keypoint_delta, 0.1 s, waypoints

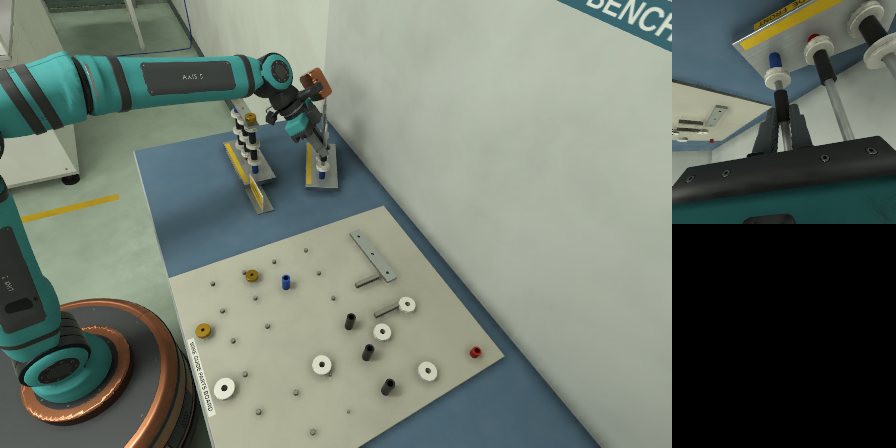R 27 583 763, 62 78 -10, 17 0 99, 16. Base. Camera 701, 7 75 65, 100 -10 0

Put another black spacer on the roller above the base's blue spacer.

R500516500501500514496500483 B500500499
